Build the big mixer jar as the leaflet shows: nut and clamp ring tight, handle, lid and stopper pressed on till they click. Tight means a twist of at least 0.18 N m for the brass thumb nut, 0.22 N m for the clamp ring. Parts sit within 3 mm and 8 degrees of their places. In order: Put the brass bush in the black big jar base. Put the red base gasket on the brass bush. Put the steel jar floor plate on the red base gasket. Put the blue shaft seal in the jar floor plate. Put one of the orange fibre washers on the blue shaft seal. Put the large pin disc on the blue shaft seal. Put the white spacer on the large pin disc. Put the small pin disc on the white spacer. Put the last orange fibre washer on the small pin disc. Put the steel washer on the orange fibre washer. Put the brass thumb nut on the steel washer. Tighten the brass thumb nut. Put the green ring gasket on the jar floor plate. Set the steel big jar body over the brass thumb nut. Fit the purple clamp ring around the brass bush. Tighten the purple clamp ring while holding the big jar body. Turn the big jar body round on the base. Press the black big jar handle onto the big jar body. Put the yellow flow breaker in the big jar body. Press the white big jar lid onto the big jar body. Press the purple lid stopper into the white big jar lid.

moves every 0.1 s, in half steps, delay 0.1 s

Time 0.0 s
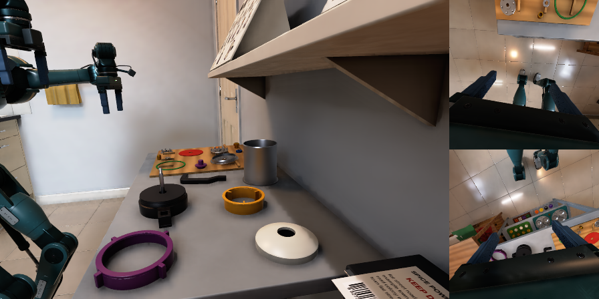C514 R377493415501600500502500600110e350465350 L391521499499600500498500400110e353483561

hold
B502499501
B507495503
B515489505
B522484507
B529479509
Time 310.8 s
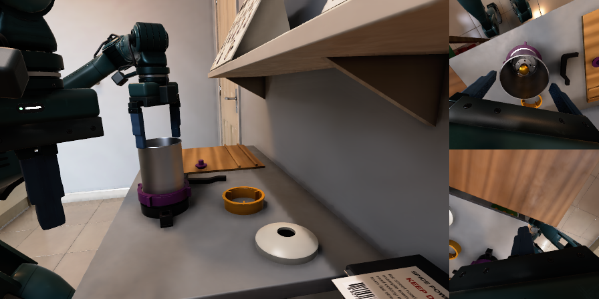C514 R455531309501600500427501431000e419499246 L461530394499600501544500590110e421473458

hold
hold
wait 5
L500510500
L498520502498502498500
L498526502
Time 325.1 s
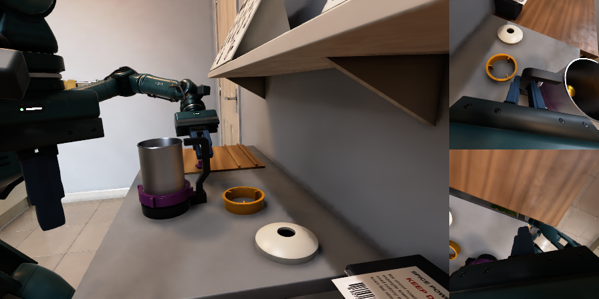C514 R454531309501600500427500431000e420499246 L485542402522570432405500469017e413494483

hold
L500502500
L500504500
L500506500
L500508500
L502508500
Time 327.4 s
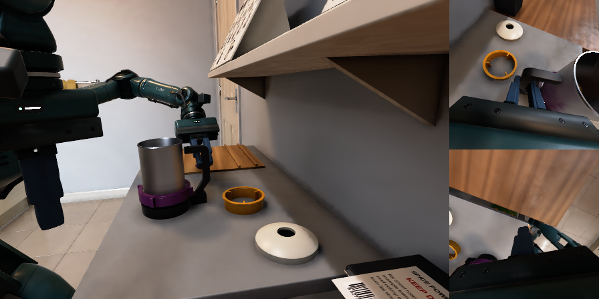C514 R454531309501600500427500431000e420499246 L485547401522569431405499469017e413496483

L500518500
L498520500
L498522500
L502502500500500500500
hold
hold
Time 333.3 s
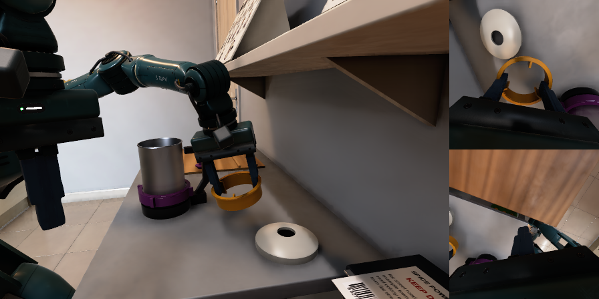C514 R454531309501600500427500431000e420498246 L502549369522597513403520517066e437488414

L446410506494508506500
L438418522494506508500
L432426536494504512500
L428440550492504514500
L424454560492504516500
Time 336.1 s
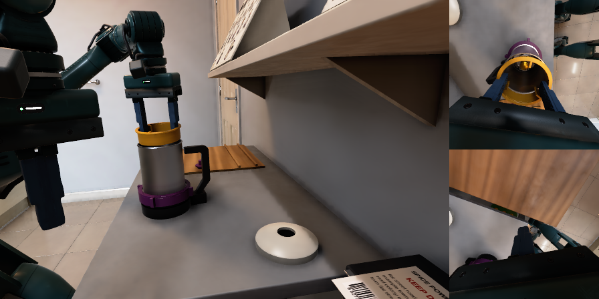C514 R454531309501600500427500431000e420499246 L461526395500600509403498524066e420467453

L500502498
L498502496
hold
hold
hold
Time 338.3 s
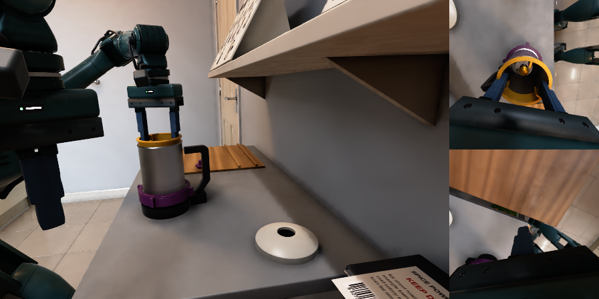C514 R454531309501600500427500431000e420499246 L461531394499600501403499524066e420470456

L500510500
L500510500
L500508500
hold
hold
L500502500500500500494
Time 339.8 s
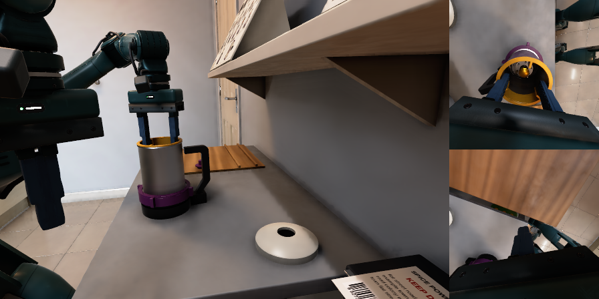C514 R454531309501600500427500431000e420499246 L461534394499600501403499524060e421471457

R566548546502518498500 L496458516500490500500
R574554552502522496500 L492470534500484500500
R580560558504524492500 L484484556500482500500
R582564560504526488500 L478496576500480502500
R584562560506526486500e552504552 L474504590500480502500
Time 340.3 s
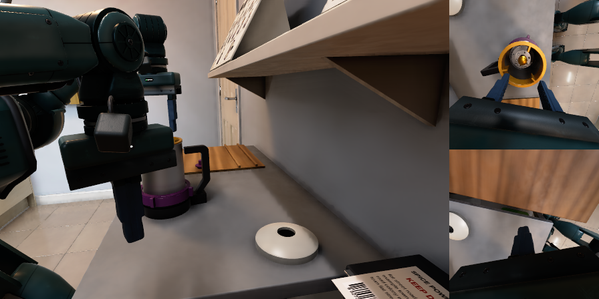C514 R470542320502600501418502444000e434498256 L459525399499600501401499515060e415468462

R586558562506526486500 L472506598500480500500
R590550560504526490500 L472504602500478500500
R592540560502524498500 L472502602500476500500
R596526556500522506500 L470498600502476500500e432524558
R598514554498520510500 L470494600502476500500e432524550
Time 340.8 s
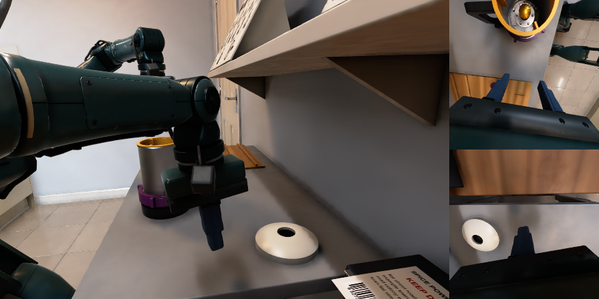C514 R497559338511599503406511468000e449501274 L451526428499600499400499492060e399474482

R590508548498518510500 L472494596500476502500
R580504542498516510500 L474494592500476502500
R568500534498512506500 L476494586502476500500
R556498528500510502500 L478494580502478500500
R536498518 L482494566502482502500
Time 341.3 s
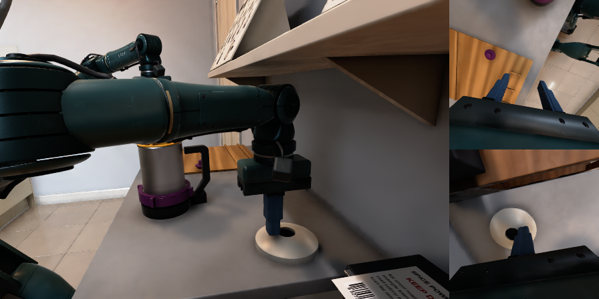C514 R520561350500600500401500483000e459505305 L443524454499600499405499469060e381483495

L486496552502486502500
L492498532
L496498512500498500500
hold
hold
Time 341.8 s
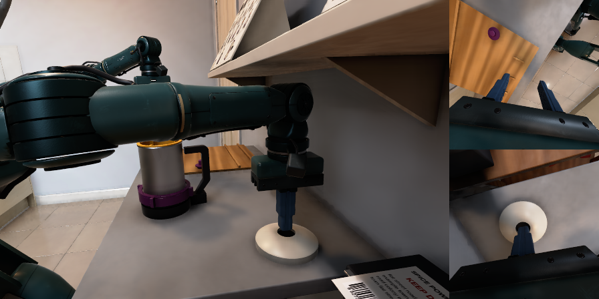C514 R524561352500600500401500485000e460506313 L440524466498600500409498460060e375488498

hold
R502512500500502500500
R504524500
R502526500
R500520500
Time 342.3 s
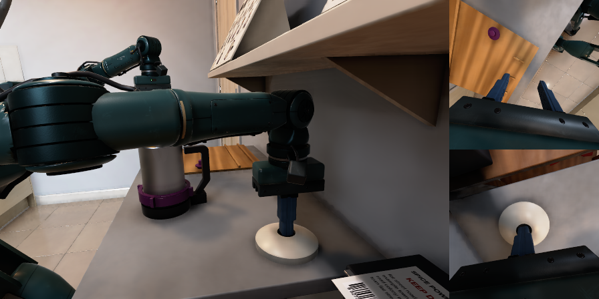C514 R525564352501600500401501486000e460508313 L440523466498600500409498459060e375488498

R500512498
R502504500500500500514
R500500500500500500510
hold
hold
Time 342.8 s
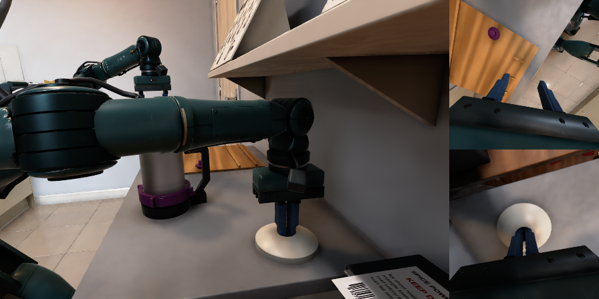C514 R525566352500600500401500486007e460509313 L440523466498600500409498459060e375488498

hold
hold
R496480500500494500500
R488464502502488498500
R468474506504482494500
R448496506504478492500
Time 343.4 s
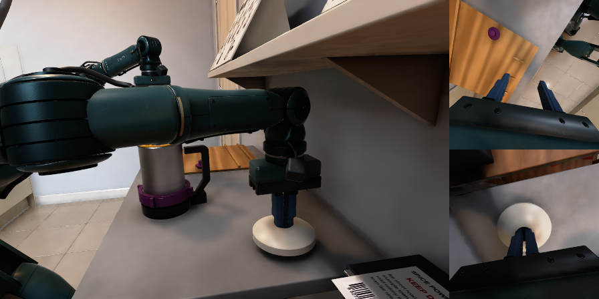C514 R523562353502600501402502480007e460507311 L440523466498600500409498459060e375488498

R428502510508478492500
R418492514510478492500
R426464514512480492500
R438438514512482494500
R448414518512482496500e480458468
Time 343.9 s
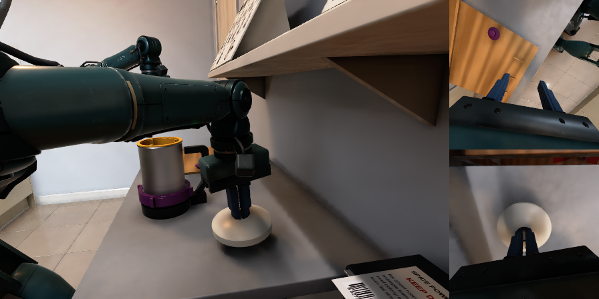C514 R504556356510599511409513461007e456502290 L440523466498600500409498459060e375488498

R452402524510484498500
R454400532506484500500 L500500500
R452404538502484502500
R446414550498482502500
R440426558494482502500
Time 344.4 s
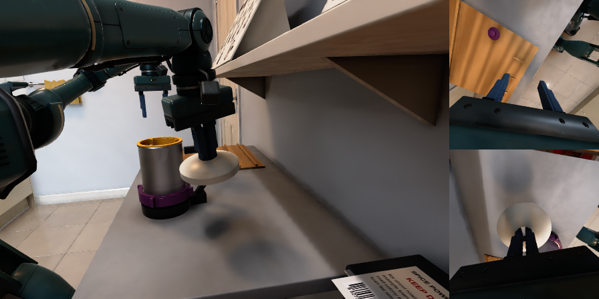C514 R489530364509598518416518448007e452491287 L440523466498600500409498459060e375488498

R434440566492482504500
R430452572488482504500
R428464576486480504500
R428476576486478504500
R434490568488478504500
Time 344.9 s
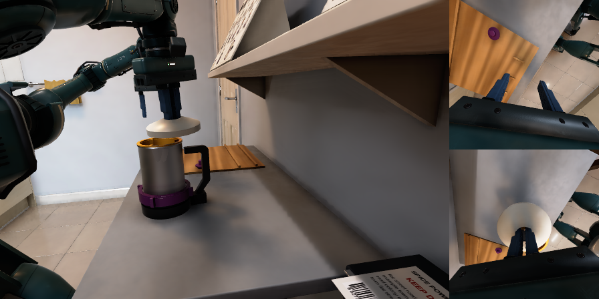C514 R472517382504599510426510434007e452480305 L440524466498600500409498459060e375488498

R444500556488480504500
R462514540492482502500
R476524526496484502500
R490520510
R498506502500498500500
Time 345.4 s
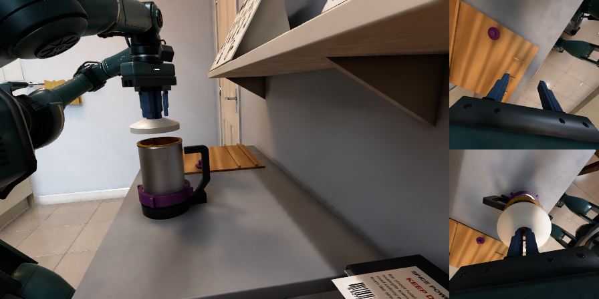C514 R459519396500600500440501420007e451478322 L440524466498600500409498459060e375488498

R500500500
hold
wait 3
R502502498500500498500
R506504494498500496500
R508506492496500496500
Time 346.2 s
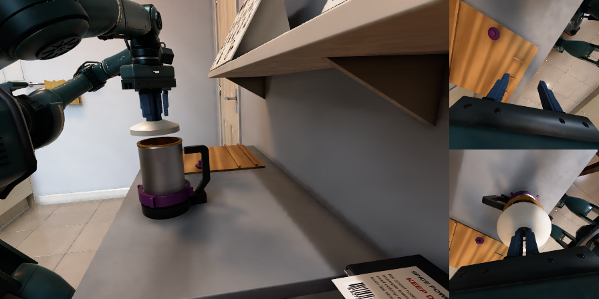C514 R459520396501600501440501420007e451478322 L440524466498600500409498459060e375488498

R506508494494500494500
R506508496494500492500
R504508496494498492500
R504508496496500494500
R502510498496500496500
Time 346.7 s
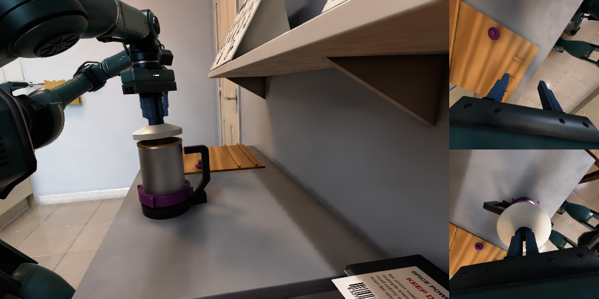C514 R460522394507600496441501420007e450477322 L440524466498600500409498459060e375488498

R500512500
R498510500500500500500
R500506500
R502502500
R504500498
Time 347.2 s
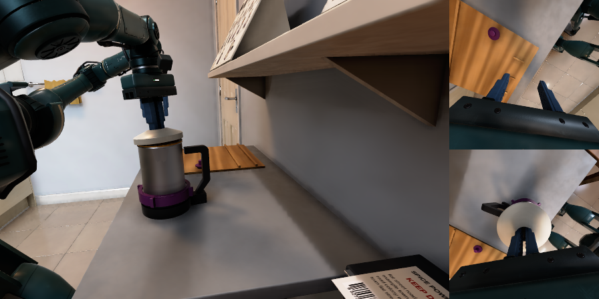C514 R461524394509599494440501420007e451478323 L440523466498600500409498459060e375488498

R506500496
hold
R502502498502500502500
R502504498504500504500
R502504498504500506500
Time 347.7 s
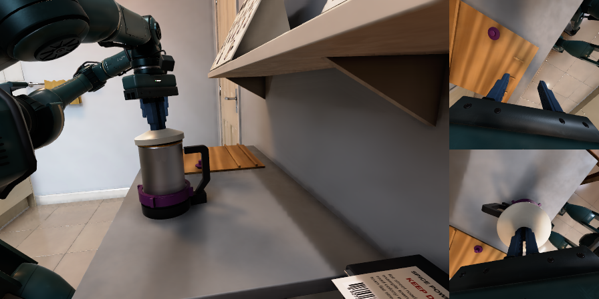C514 R461525393508600495440501420007e451479322 L440524466498600500409498459060e375488498

R502506498506500508500
R502506500506500508500
R502506500504500506500
R500506500
R498506500
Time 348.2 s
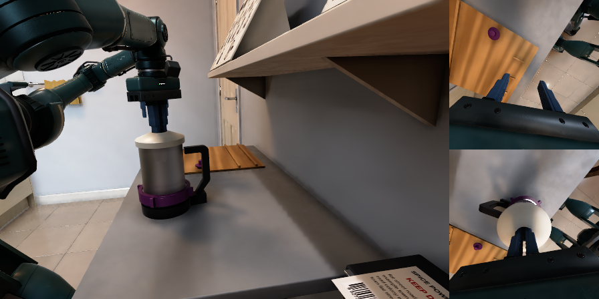C514 R462526393501600500440501420007e453481319 L440523466498600500409498459060e375488498

R498506502500500500500
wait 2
R500502500
R500506500
R500512500
R500516500
R500520500
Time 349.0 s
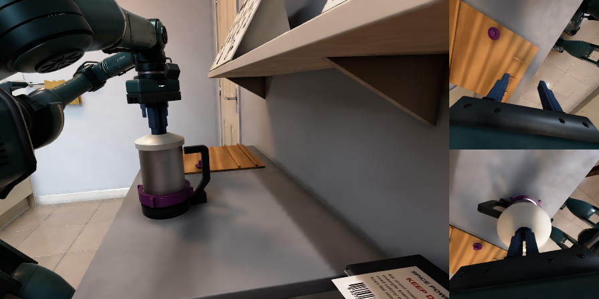C514 R461527393501600501440501420007e453482319 L440523466498600500409498459060e375488498

R500522500
hold
hold
R500504500
R500508500498500502495
hold
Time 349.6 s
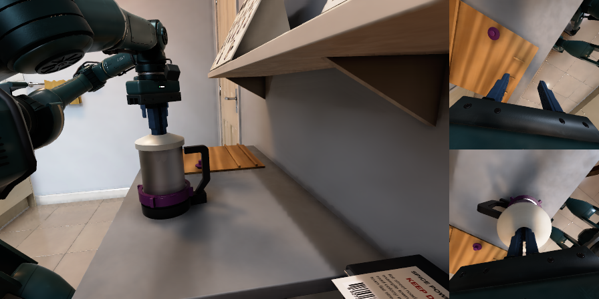C514 R461527393501600501440501420007e453482319 L440524466498600500409498459060e375488498

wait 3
R500500500
hold
hold
R500476500 L520518500498500498478
R500454494500504500500 L540538498496500498500
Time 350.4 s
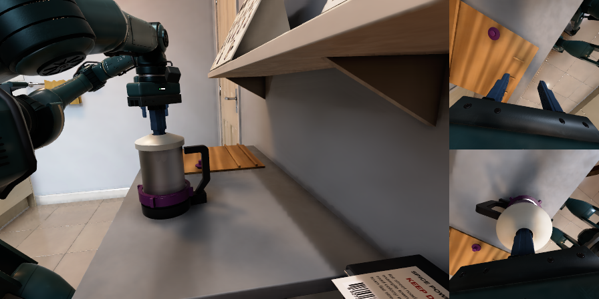C514 R461528393500600500440500420000e453483319 L440524466499600500409499460060e375488498

R498460476500510500500 L554552498494500496500
R496478454500516500500 L564558498492502496500
R496494430500518500500 L570562496490502496500
R494508408500518500500 L574562498490500494500
R492516394500518500500 L576558498492500494500
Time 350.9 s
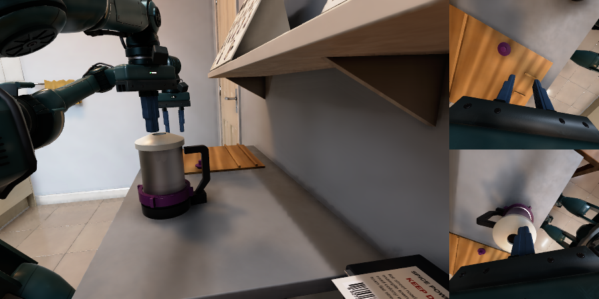C514 R461521384501600500432501427000e452479310 L455538466501600493408498460038e385490496

R490520388500518500500 L574554500492500494500e552504482
R490520386500520500500 L564552500494500494500
R490518386500522502500 L550548498494500496500
R490516384498524502500 L532544494494500496500
R492516384498524500500 L516540494
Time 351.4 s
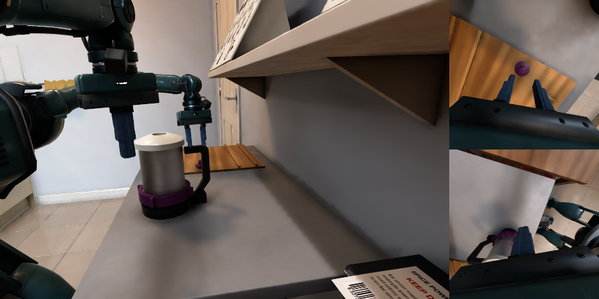C514 R458526350501600501418502443000e446484279 L474554465505599485408498460038e398492492

R492514384498522500500 L506524496
R490512386498522502500
R492512394500520502500
R494510404500518500500
R494508422498514500500
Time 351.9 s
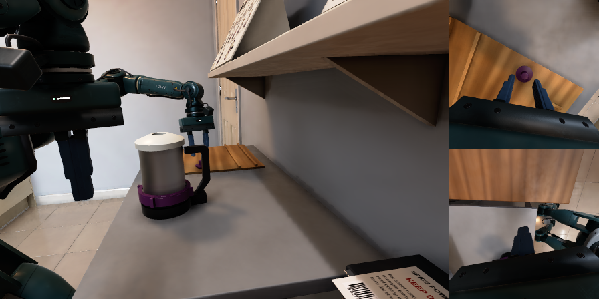C514 R456530319501600501408502461000e429494254 L475558464506599485408499460038e400494492

R496506442498510500500
R498504468498506500500
hold
R500500498
hold
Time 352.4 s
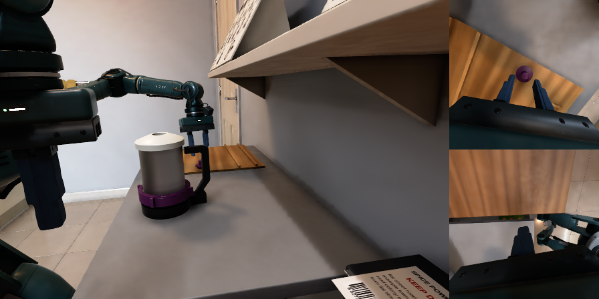C514 R455531309502600501405502468000e420500246 L475558464506599485408499460038e400494492

hold
hold
L500516498
L502532494498502500500
L502534494
L502526494
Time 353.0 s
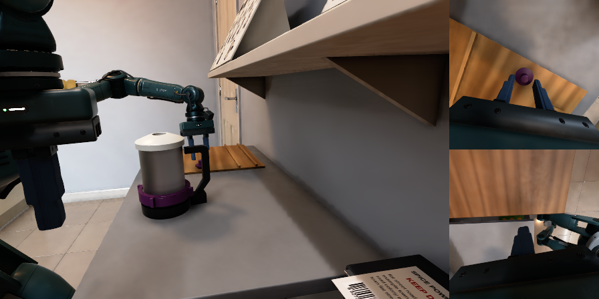C514 R455531308501600500405501468000e420500246 L475563464506598484408499461038e400496492

L500514496
hold
hold
L500500502500500500462
hold
hold
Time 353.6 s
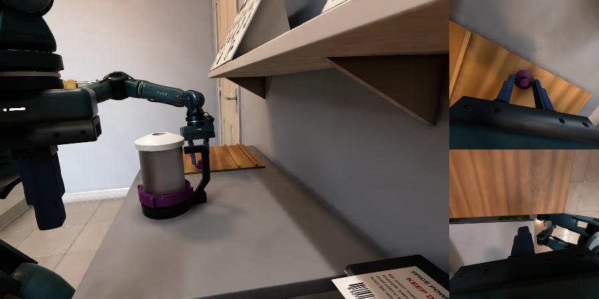C514 R455531308501600500405501468000e420500246 L475565463506598484408499461037e401497492

hold
hold
hold
hold
hold
L500472496500504500500
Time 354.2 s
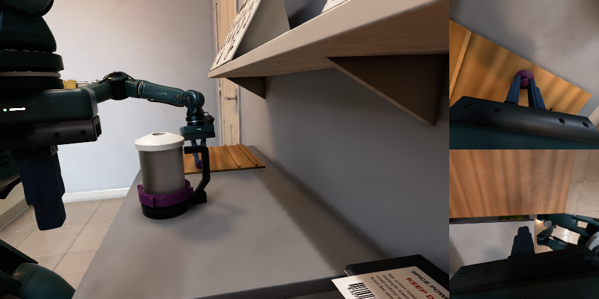C514 R455531308501600500405501468000e420500246 L475565463506598484408499461016e401497492

L498444490500510500500
R500500500 L494430470502518500500
L488430450502524500500e508464484
L486426432500526500500
L484422420500526500500
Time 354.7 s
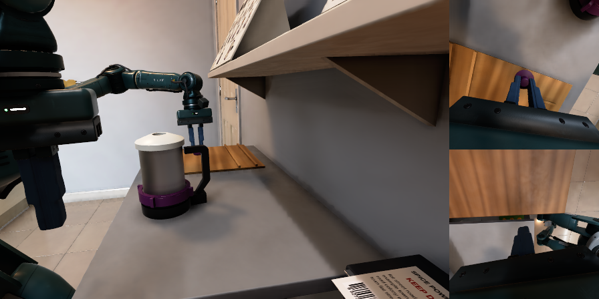C514 R455531309501600500405501468000e420500246 L474549455504599484403499476016e401491490

L482420418502528500500
L482420418502530500500
L482422416500530502500
L482426412500528502500
L482436406498526500500
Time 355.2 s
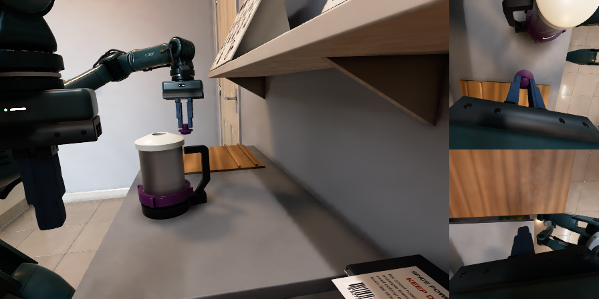C514 R455531309501600500405501468000e420500246 L469527432499599485400499503016e406481482

L480446402498524500500e524462450
L478454400498522502500
L478462400498520502500
L482476410496520500500
L484490424496518500500
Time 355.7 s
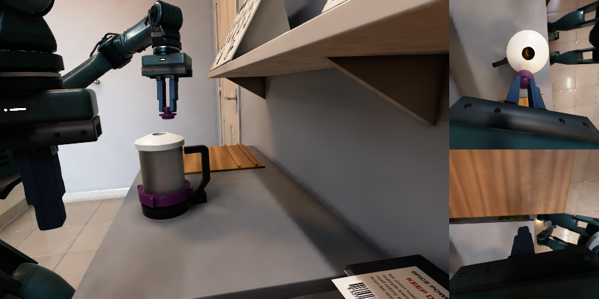C514 R455531308501600500405501468000e420500246 L463514405495599485403499525016e413471468

L488508446498516500500
L494522468498516500500
L498518486
hold
hold
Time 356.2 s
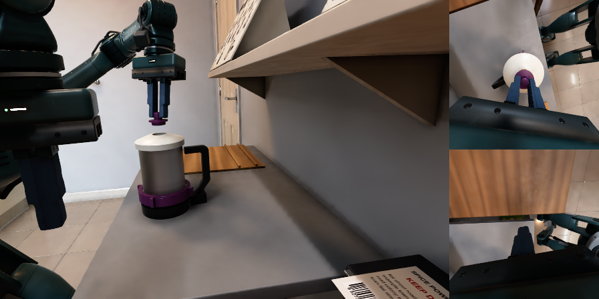C514 R455531309501600500405501468000e420500246 L461516394492598484407499537016e418471461

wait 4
L500502500
L498504500502502502500
L498508500
L500510498500500500500
L500510500
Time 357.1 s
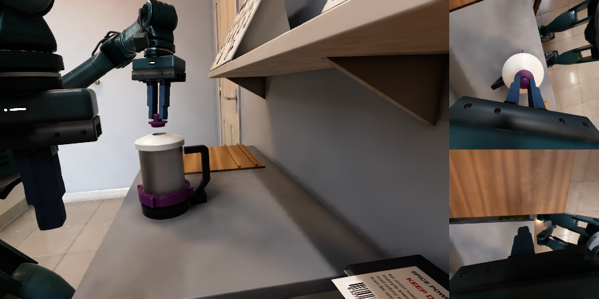C514 R455531308501600500405501468000e420500246 L461517394492598484407498537016e418471461

L500510502
L500512500
L500512500
L500512500
L500512500
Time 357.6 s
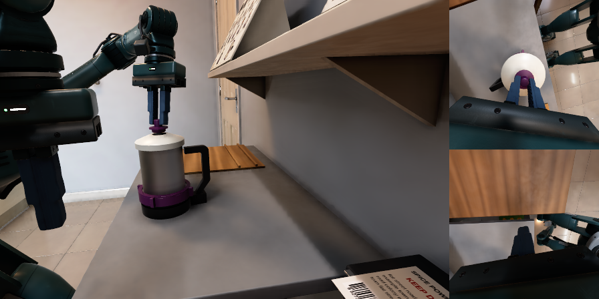C514 R455531308501600500405501468000e420500246 L461520394492598484407498537016e419472462

L500510500
L500510500
L500512500
L500510500
L500506500
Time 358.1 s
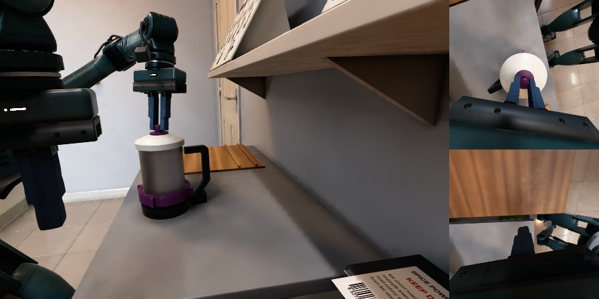C514 R455531308501600500405501468000e420500246 L461523394492598484407498537016e419473462

hold
hold
L500502500
L500498500500500500518
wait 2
L498498500
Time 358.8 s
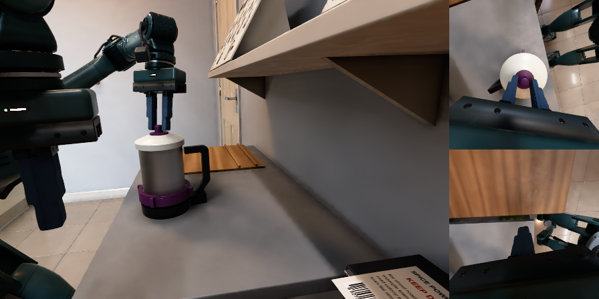C514 R455531308501600500405501468000e420500246 L461523394492598484407499537030e419473462

hold
hold
hold
R500500500500500500540 L498478502
R500500500500500500540 L492458506
R500500500500500500540 L476460516
